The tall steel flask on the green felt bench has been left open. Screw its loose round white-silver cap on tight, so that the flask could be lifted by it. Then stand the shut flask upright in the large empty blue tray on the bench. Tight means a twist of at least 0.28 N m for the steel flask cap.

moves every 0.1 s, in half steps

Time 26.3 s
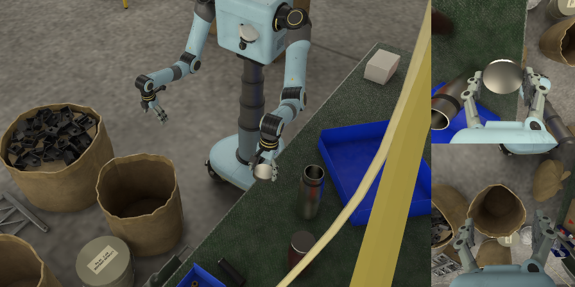C547 R410849621506600507579499439104e454811679 L531802493490599488424500566078e566779566

R499458502e500456500 L501458503e501458503
R501460503e500456500 L502460501e501458503
R502456501e500456500 L500458500e499456502
R500458500e500456500 L500456500e499456502
R500456500e498456499 L499454502e499456502
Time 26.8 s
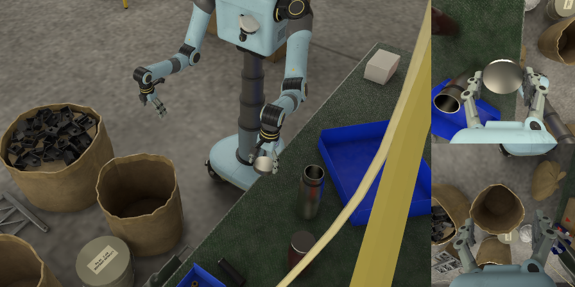C547 R410838621506600507579499439104e454799679 L531791493490599488424500566078e566767566

R499458502e498456499 L499458502e501458503
R502456501e500456500 L500456500e500458500
R502460501e500456500 L502458501e502458501
R502462501e500456500 L502460501e501458503
R499468502e499456502 L502468501e503462504
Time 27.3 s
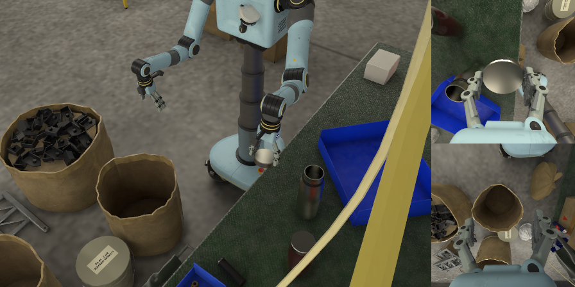C547 R410827621506600507579499439104e454788679 L531780493490599488424500566078e566756567

R499474502e500466500 L500476500e501470503
R500484500e500480500 L499484502e499482502
R502492501 L499492502
hold
hold
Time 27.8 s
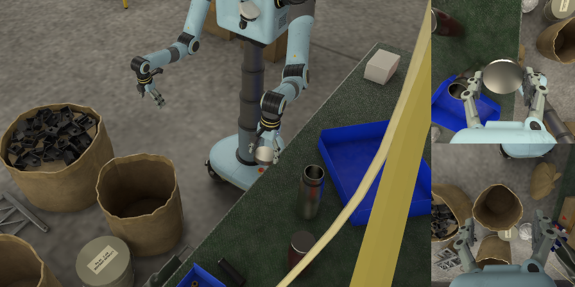C547 R410825622506600507579499439104e454783680 L531778493490599488424500566078e566751567

hold
L522504505500496500500
R500498500 L547510510503494499500
L575520517506494497500
L590524520509494496500
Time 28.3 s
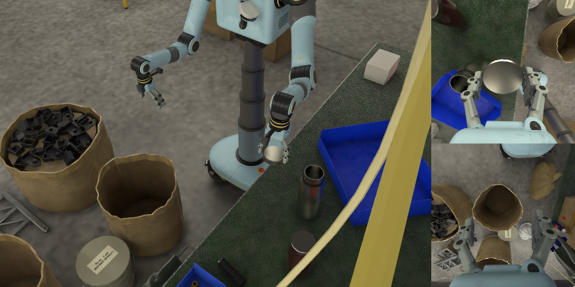C547 R410825621506600507579499439104e454783680 L542781495492599491422500563078e574754568

L595528523510494494500
L594528525508494493500
L588528523508494493500
L578524520508496493500
L560518515508498493500
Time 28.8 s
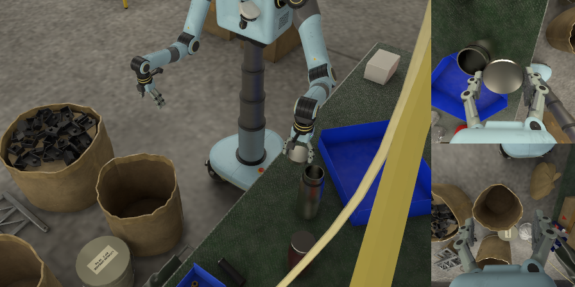C547 R410825621506600507579499439104e454783680 L564789500498600498419500559078e593757571

L542512512506498494500
L521506507
hold
hold
R500498500501500498500
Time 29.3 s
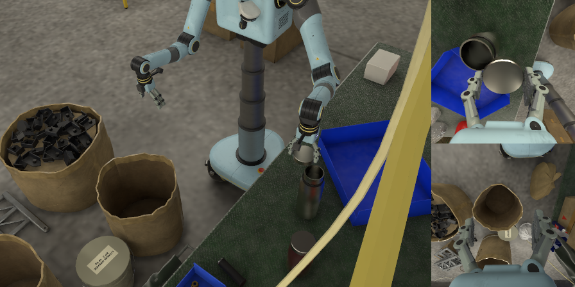C547 R410825621506600507579499439104e454783680 L568790502500600500419500558078e597757572

hold
hold
R501500503 L509500489500494500500
L516502475500488500500
L522506460500482500500
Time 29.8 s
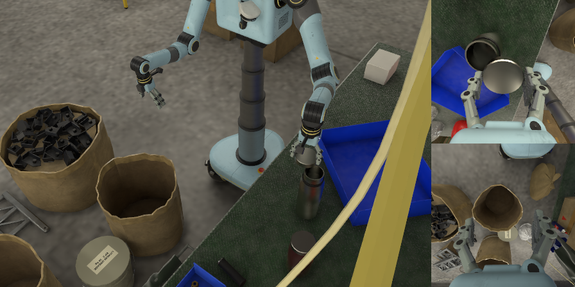C547 R410825622506600507579499439104e454783679 L570791498500600500416500553078e596756571

L526506453500480500500
L525504454498478499500
L522504460498480499500
L516502470498486499500
L512502479498492499500
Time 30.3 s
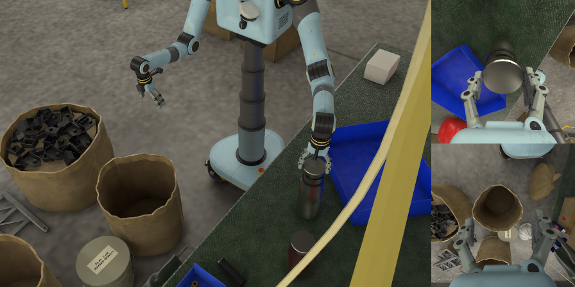C547 R410825622506600507579499439104e454783679 L576792488499600501408499539078e589748565

L506508489498496499500
L501516498
L501518503500498500500
L501518503
L501518503503500499500
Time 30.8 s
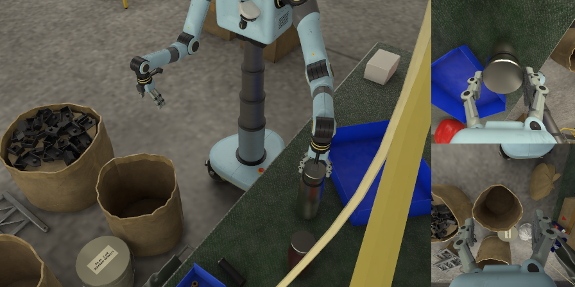C547 R410825622507600507579499439104e454783679 L576796487500600501407500538078e588747565

L500516504503504499500
L499520506503524499500
L500522504504550500500
L503522504504580500500
L501524503504602502500
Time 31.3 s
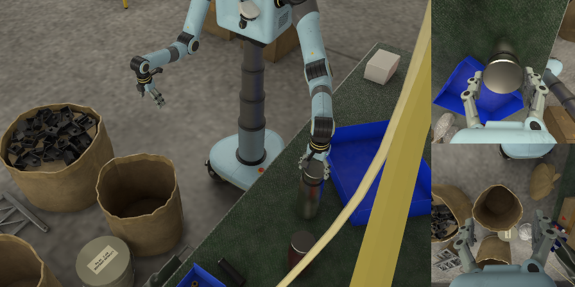C547 R410825622507600507579499439104e454783679 L576796488502600501431500572078e587747565

L499526502504612505500
L499526502506612506500
L498528504507614504500
L498528504507614504500
L500526504508612502500
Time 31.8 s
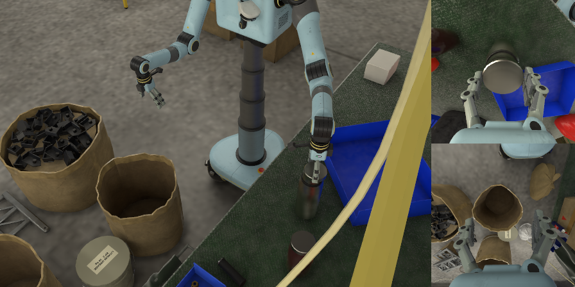C547 R410825622507600507579499439104e454783679 L576796487501600500524500597078e588748565

L502526505508614502500
L499526506508614502500
R500500496 L499526506506614501500
L499526506506614501500
L500526504506614501500
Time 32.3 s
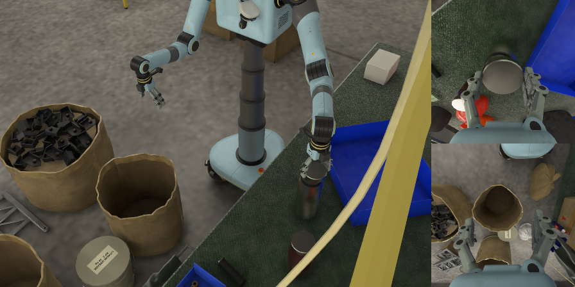C547 R410825622507600507579499439104e454783679 L576796488500600500595500531078e588748565

L501528503506614501500
L501528503506612501500
L499528502504596500500
L499528502504576502500
L501528503504544502500
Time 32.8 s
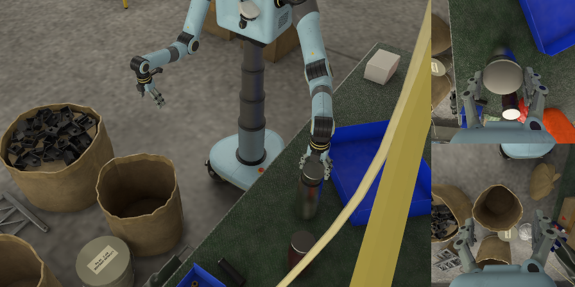C547 R410825622507600507579499439104e454783679 L576796488501600501587499452078e588748565

L501528503504518502500
hold
hold
L499514502
L500502500502502501500
L500488500501500503500
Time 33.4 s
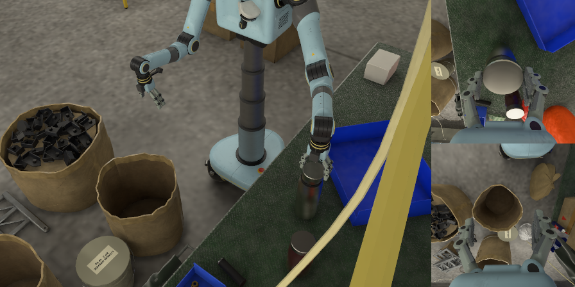C547 R410825622507600507579499439104e454783679 L576796488501600501586499449078e589748565

L499478502498500504500
L501478503497500501500
hold
hold
hold
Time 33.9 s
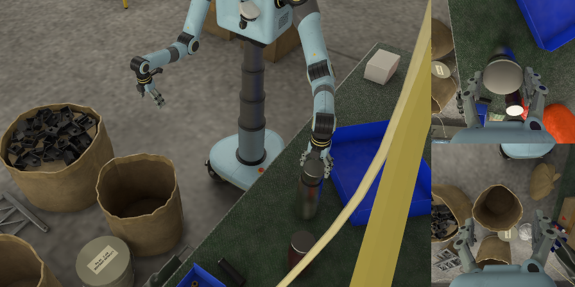C547 R410824621506600507579499439104e454783679 L576793488500600500586500449078e590748566

hold
L499498502500472500500
L497498501500442500500
L498500499500416500500
L498500499498400499500
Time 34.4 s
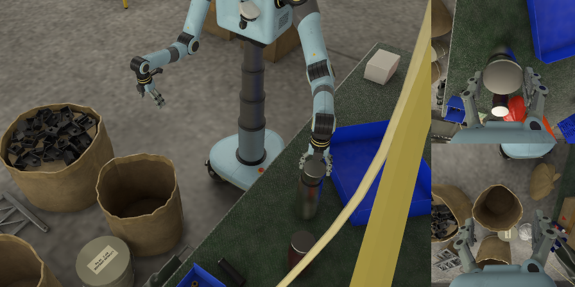C547 R410825621506600507579499439104e454783679 L576793488500600500599500483078e590748565

L500500500498392499500
L500500500500392500500
L498500499499392502500
L498500499498390499500
L500500500498390499500
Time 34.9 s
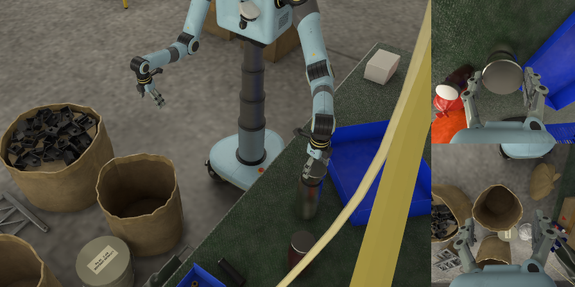C547 R410825621506600507579499439104e454783679 L576794487500600500568500574078e589748565

L499500502500390500500
L497500501500390500500
L498500499500390500500
L498500499498390499500
L498498499498390499500
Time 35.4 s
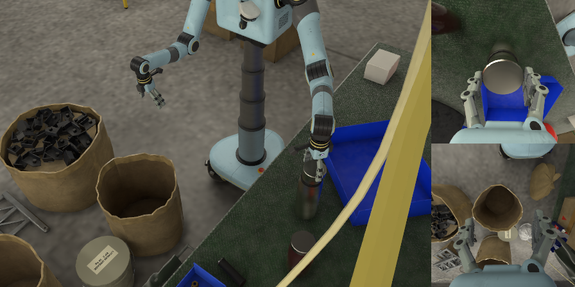C547 R410825621506600507579499439104e454783679 L575794487500600500474500597078e588747565

L498498499498390499500
L498500499498394499500
L497500501500412500500
L499500502500434500500
L500498500500462500500
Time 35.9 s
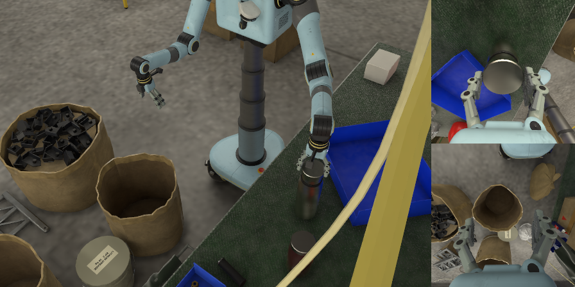C547 R410825621506600507579499439104e454783679 L575794487500600500410500544078e588747565

hold
hold
hold
L501504503
L501508503
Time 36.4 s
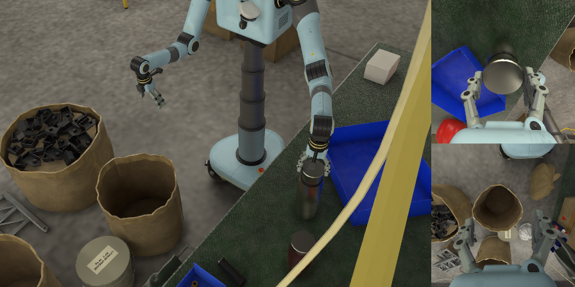C547 R410825621507600507579499439104e454783679 L575795487500600500408500539078e587747565

L501508503500498500500
L502506501
L500506500
L500506500
hold
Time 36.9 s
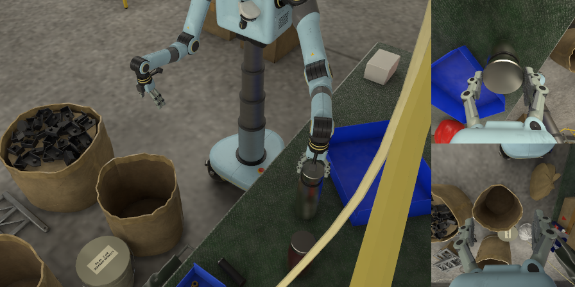C547 R410825622506600507579499439104e454783679 L575796487500600500407500538078e587748565

hold
L500504500500520500500
L499504502500542500500
L501506503501556498500
L503512504501564498500
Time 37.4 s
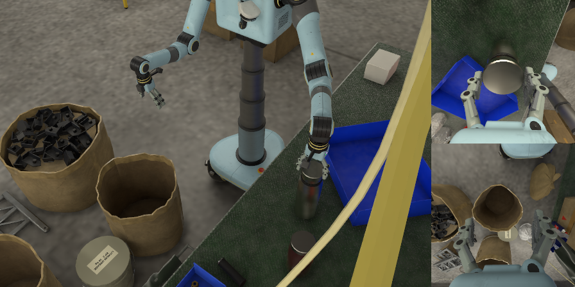C547 R409825622507600507579499439104e454783679 L574796487500600500423500564078e587747565

L504516502503572499500
L504520502503580499500
L504524502503590499500
L504528502504594502500
L506532501504590502500
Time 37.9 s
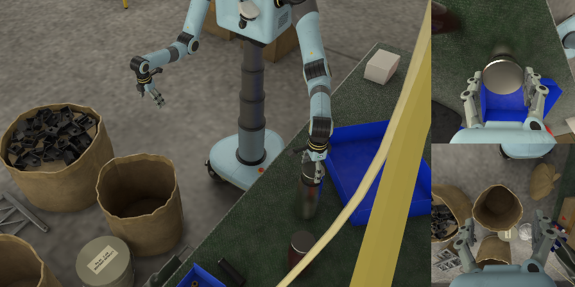C547 R409825622507600507579499439104e454783679 L574796487500600500489500599078e586747564

L506536501504578502500
L506536501504548500500
hold
hold
hold
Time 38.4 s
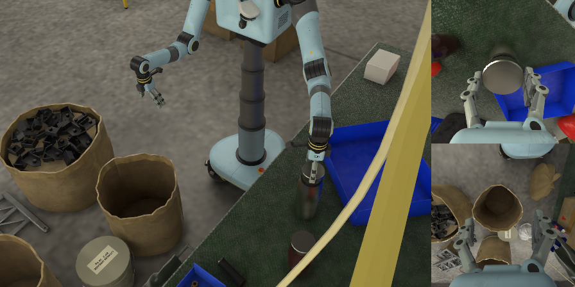C547 R409825622507600507579499439104e454783679 L574796487500600500517500598078e586747564

L506536501504524500500
L506536501504550500500
L506536501504578500500
L507536499504596500500
L507536499504606502500
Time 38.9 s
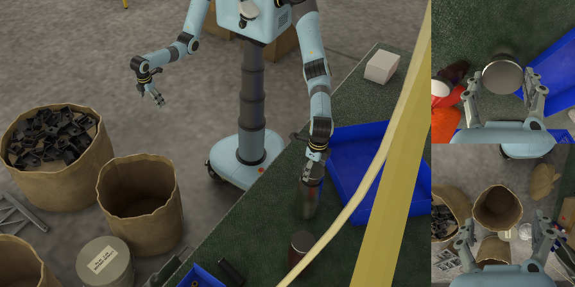C547 R409824622507600507579499439104e454783679 L574796487500600501570500571078e586746564

L504536500504608502500
L504536500504608502500
L504536500504608502500
L503536499504608502500
L503536499504608502500
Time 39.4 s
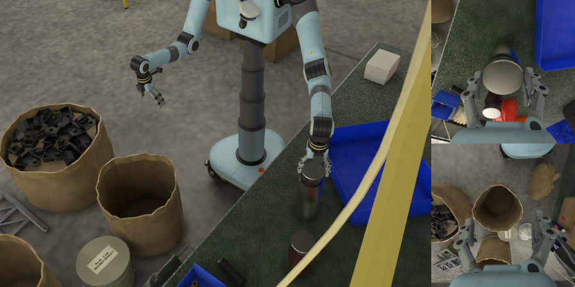C547 R410824622507600507579499439104e454783679 L575796487500600501598500482078e587747564

L503536499504608502500
L501536498504608502500
L500536500505608503500
L500536500505608503500
L500536500505610503500
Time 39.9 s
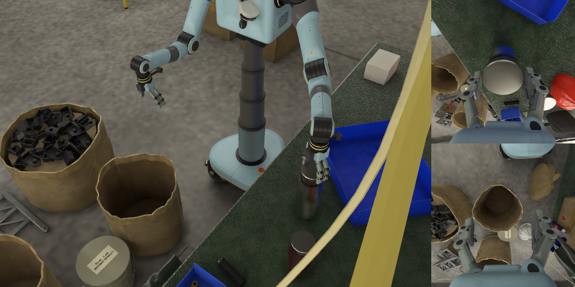C547 R410824622507600507579499439104e454783679 L575796487500600500540501408078e586747564

L499536502505610503500
L499536502504608502500
L499536502504608502500
L499534502504608500500
L498534504504610500500
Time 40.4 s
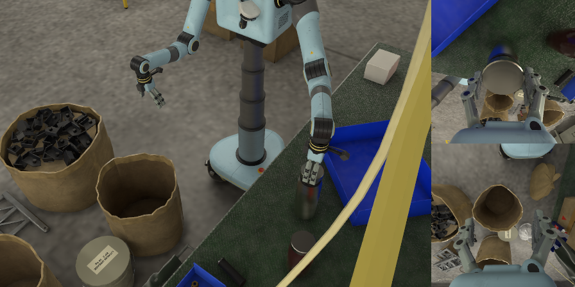C547 R409824622507600507579499439104e454783679 L574797486499600500447500415078e586746564

L502534505504610500500
L502534505504608500500
L503534504504596500500
L504534502504582500500
L502534501502564501500
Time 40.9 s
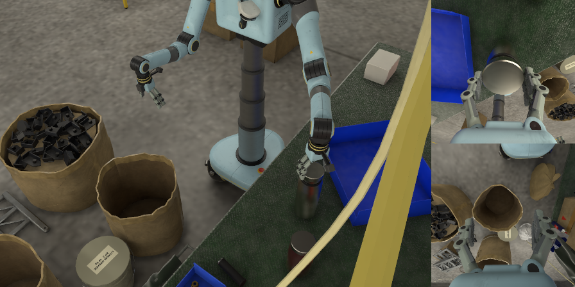C547 R410824622507600507579499439104e454783679 L575797487500600501402500481078e586746564

L501534503502546501500
L501534503502526501500
L502534501504512500500
hold
hold
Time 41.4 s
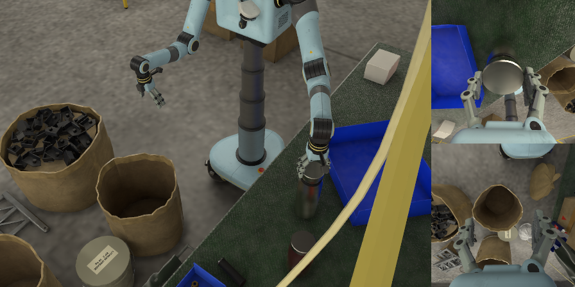C547 R410824622507600507579499439104e454783679 L575797487500600502400500496079e585745564

L501524503500502500500
L501514503
L501502503498500499500
L499492502
L500478500
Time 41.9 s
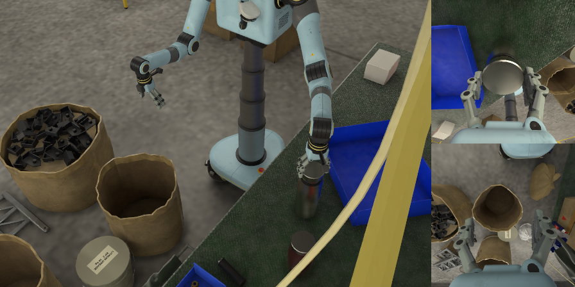C547 R410825621506600507579499439104e454783679 L575796487500600501400500495078e587748565

L500462500
L501444503
L503434504500498500500
L514422503
L528422507500496500500
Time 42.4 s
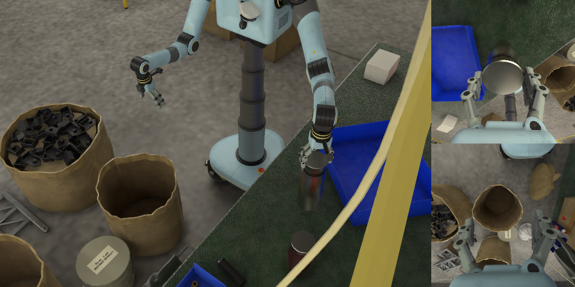C547 R410825621507600507579499439104e454783679 L576781487500600501400501494078e589744563

L546442512500494500500
L558466516500492500500
L558482514500492500500
L549488511500492500500
L527494508
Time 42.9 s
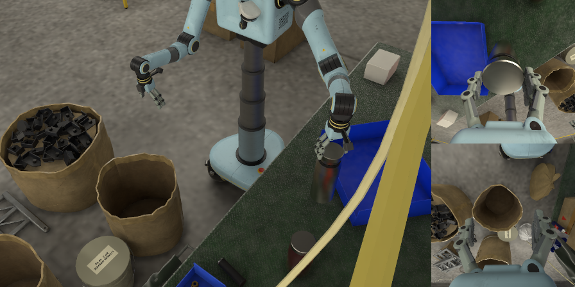C547 R410824621507600507579499439104e454783679 L590774490500600501401500487078e600742565

hold
hold
hold
hold
L519496506500498500500
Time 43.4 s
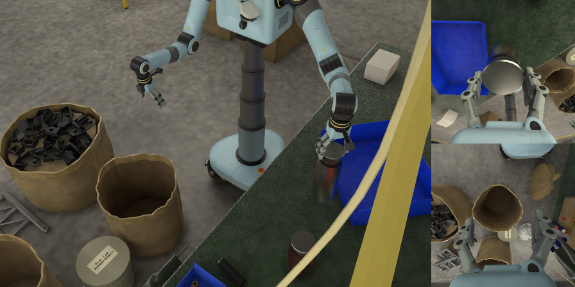C547 R410825621506600507579499439104e454783679 L590774490500600501401500488078e601742565

L542494512500494500500
L566494516500490500500
L582496520500488500500
L593496522500488500500
L598494525501486498500
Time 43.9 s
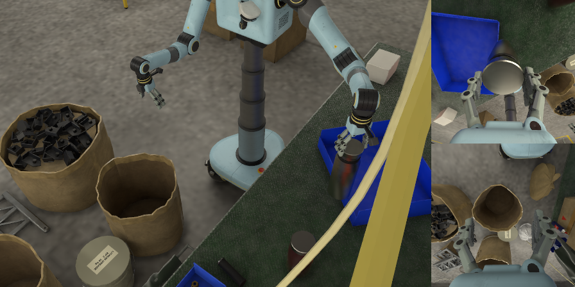C547 R410825621507600507579499439104e454783679 L610775494499600501402499478078e615739570

L602494527501486498500
L603494525499486497500
L601498524498486499500
L595508523500486500500
L572534519501488498500
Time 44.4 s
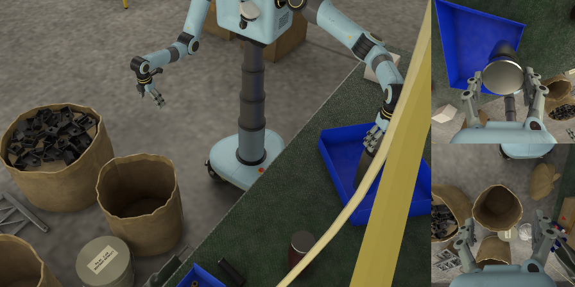C547 R410824621507600507579499439104e454783679 L636777500499600500406499466078e633729579

L543558513
L518568505501498498500
L504562502
L499550502
L499538502
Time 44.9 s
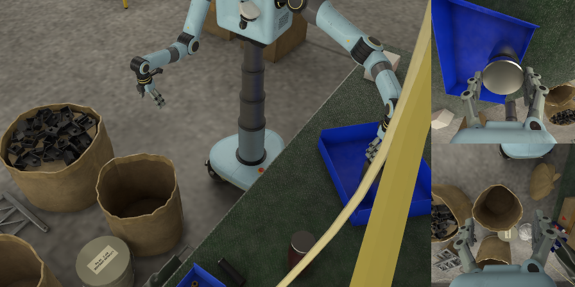C547 R410825621506600507579499439104e454783679 L639793501500600501407500464078e633733580

L499524502
L499514502
L499504502
hold
hold
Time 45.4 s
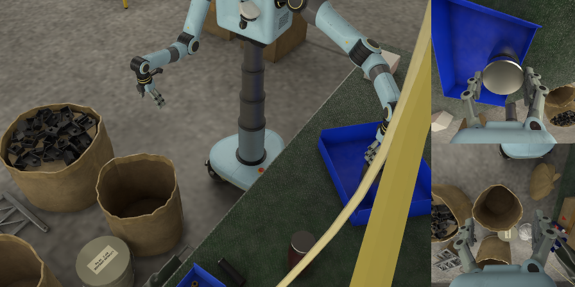C547 R410825621506600507579499439104e454783679 L639797501500600501407500464078e632736580

hold
L501500503
L501502503
L499504502
hold
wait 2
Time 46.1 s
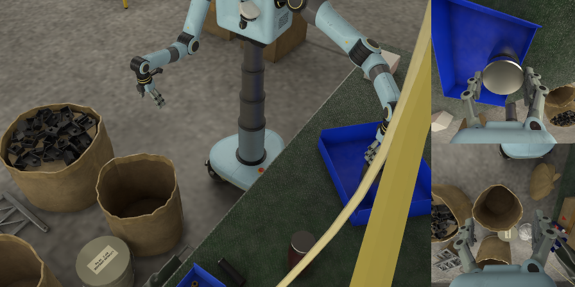C547 R410825621507600507579499439104e454783679 L639797501500600501407500464078e632736580

L499506502500500500525
hold
hold
hold
hold
